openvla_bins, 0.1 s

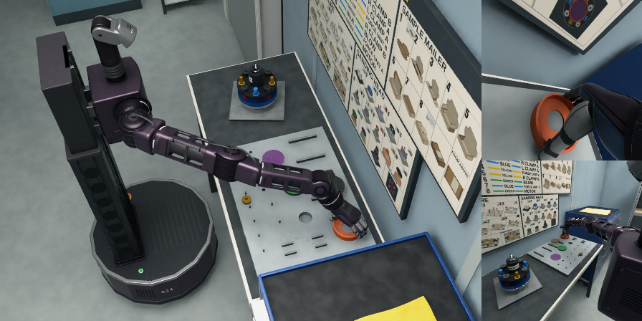R 329 196 1787, 7 62 78, 90 31 -32, 81, tips 13 -13 102, 18 90 104, 3 88 105, -11 85 102, -23 83 88. Base. Camera 1577, -7 -62 -78

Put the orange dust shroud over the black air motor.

128 127 128 128 128 128 237 128 128 128 128 128 128 128 128 128 128 127 128 128 128 128 128 128 128
